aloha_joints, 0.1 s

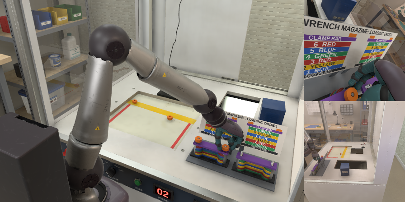R joints 27 18 -12 108 -12 18 23, 456 -312 88, 0 0 -100, 65 -76 0, 31, tips 15 24 125, 24 69 126, 6 70 125, -10 40 66, -22 39 59. Torso joints 605. Base. Camera -337 -417 693, 78 40 -49, 46 -89 1
[0.476, 0.317, -0.203, 1.892, -0.215, 0.313, 0.398, 0.32, 0.015, 0.024, 0.125, 0.024, 0.069, 0.126, 0.006, 0.070, 0.125, -0.010, 0.040, 0.066, -0.022, 0.039, 0.059, 0.605, 0.000, 0.000, 0.000]

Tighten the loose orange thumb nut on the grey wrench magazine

[0.485, 0.318, -0.198, 1.894, -0.209, 0.310, 0.393, 0.32, 0.015, 0.024, 0.125, 0.024, 0.069, 0.126, 0.006, 0.070, 0.125, -0.010, 0.040, 0.065, -0.021, 0.039, 0.059, 0.605, 0.000, 0.000, 0.000]
